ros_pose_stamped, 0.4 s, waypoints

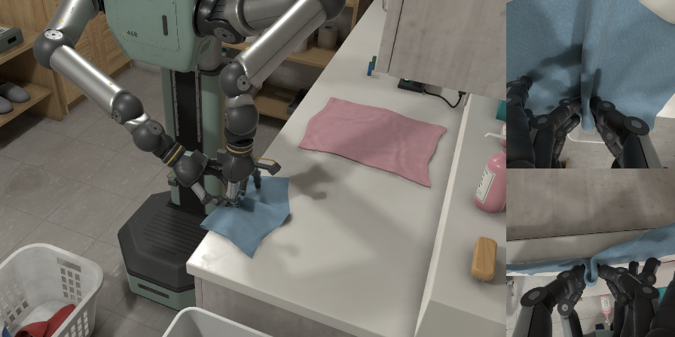R 465 410 921, -10 81 -58, -100 -9 4, 17, tips 0 -16 145, 23 103 129, 0 18 145, -23 103 129. L 465 441 922, 2 -1 -100, 100 4 2, 0, tips 0 6 145, 23 -78 145, 0 -11 146, -23 -84 143. Camera 1322 825 1759, -73 -30 -62, -40 92 3
right_pose: {position: {x: 0.4655, y: 0.4098, z: 0.9214}, orientation: {x: -0.649, y: 0.608, z: 0.351, w: 0.294}}
right_gripper: {position: 0.0166}
right_thumb: {thumb_x: 0.0000, thumb_y: -0.0162, thumb_z: 0.1445}
right_index: {index_x: 0.0230, index_y: 0.1027, index_z: 0.1291}
right_middle: {middle_x: 0.0000, middle_y: 0.0180, middle_z: 0.1453}
right_ring: {ring_x: -0.0230, ring_y: 0.1029, ring_z: 0.1290}
left_pose: {position: {x: 0.4650, y: 0.4409, z: 0.9219}, orientation: {x: 0.691, y: 0.723, z: 0.006, w: 0.010}}
left_gripper: {position: 0.0000}
left_thumb: {thumb_x: 0.0000, thumb_y: 0.0063, thumb_z: 0.1452}
left_index: {index_x: 0.0230, index_y: -0.0781, index_z: 0.1451}
left_middle: {middle_x: 0.0000, middle_y: -0.0112, middle_z: 0.1465}
left_ring: {ring_x: -0.0230, ring_y: -0.0840, ring_z: 0.1431}

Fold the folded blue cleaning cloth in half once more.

right_pose: {position: {x: 0.4652, y: 0.4096, z: 0.9214}, orientation: {x: -0.649, y: 0.608, z: 0.351, w: 0.294}}
right_gripper: {position: 0.0000}
right_thumb: {thumb_x: 0.0000, thumb_y: -0.0012, thumb_z: 0.1405}
right_index: {index_x: 0.0230, index_y: 0.1026, index_z: 0.1291}
right_middle: {middle_x: 0.0000, middle_y: 0.0013, middle_z: 0.1407}
right_ring: {ring_x: -0.0230, ring_y: 0.1020, ring_z: 0.1295}
left_pose: {position: {x: 0.4650, y: 0.4409, z: 0.9218}, orientation: {x: 0.691, y: 0.723, z: 0.006, w: 0.010}}
left_thumb: {thumb_x: 0.0000, thumb_y: -0.0170, thumb_z: 0.1318}
left_index: {index_x: 0.0230, index_y: -0.0779, index_z: 0.1452}
left_middle: {middle_x: 0.0000, middle_y: 0.0216, middle_z: 0.1270}
left_ring: {ring_x: -0.0230, ring_y: -0.0884, ring_z: 0.1403}
